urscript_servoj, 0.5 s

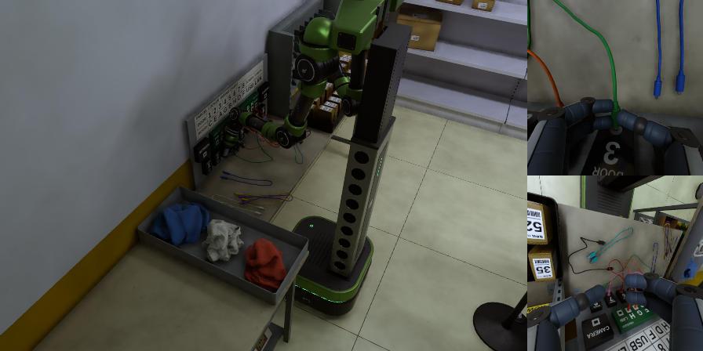R joints 39 -17 142 -1 -108 -138, 300 -322 314, 10 46 -88, -24 87 43, 22, tips 0 -20 129, 12 19 131, -12 19 131. L joints -18 11 73 -32 -85 -72, 535 115 76, 11 -17 -98, 11 98 -15, 2, tips 0 10 127, 12 -10 131, -12 -9 132. Torso joints 760. Base. Camera -433 1564 1490, 35 -66 -67, -88 -48 1
servoj([0.6758, -0.2919, 2.4869, -0.0117, -1.8776, -2.3999]) # right
rq_move(210) # right
set_thumb([0.000, -0.020, 0.129]) # right
set_index([0.012, 0.019, 0.131]) # right
set_middle([-0.012, 0.019, 0.131]) # right
servoj([-0.3158, 0.1849, 1.2785, -0.5577, -1.4854, -1.2530]) # left
rq_move(250) # left
set_thumb([0.000, 0.010, 0.127]) # left
set_index([0.012, -0.010, 0.131]) # left
set_middle([-0.012, -0.009, 0.132]) # left
set_torso([0.760])
set_base([0.000, 0.000, 0.0000])

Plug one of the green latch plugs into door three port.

servoj([0.6710, -0.2885, 2.4834, -0.0142, -1.8785, -2.3964]) # right
rq_move(209) # right
set_middle([-0.012, 0.019, 0.130]) # right
servoj([-0.3031, 0.2359, 1.2073, -0.5589, -1.4627, -1.2543]) # left
rq_move(255) # left
set_thumb([0.000, 0.001, 0.122]) # left
set_index([0.012, -0.001, 0.126]) # left
set_middle([-0.012, 0.001, 0.126]) # left
